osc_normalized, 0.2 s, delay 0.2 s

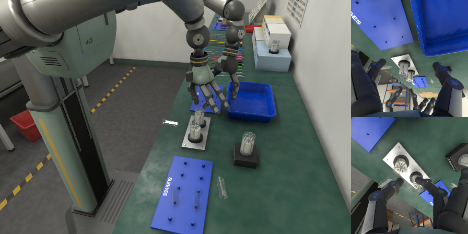R 470 49 131, 8 -5 -100, 79 -60 9, 25, tips 0 -23 145, 23 103 129, 0 20 147, -23 101 131. L 530 183 106, -15 -34 -93, 92 -38 0, 105, tips 0 62 145, 23 -102 129, 0 -61 147, -23 -102 129. Base. Camera 560 -654 568, -21 79 -58, 97 24 -3

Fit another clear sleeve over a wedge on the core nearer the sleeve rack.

[0.000, 0.000, 0.000, 0.000, 0.000, 0.000, 0.61, 0.000, 0.000, 0.000, 0.000, 0.000, 0.000, 0.000, 0.000, 0.000, 0.000, 0.000, 0.000, -0.002, 0.068, -0.001, 0.000, 0.000, 0.000, -0.68, 0.000, 0.000, 0.000, 0.000, 0.000, 0.000, 0.000, 0.000, 0.000, 0.000, 0.000, 0.000, 0.000, -0.064, 0.000]
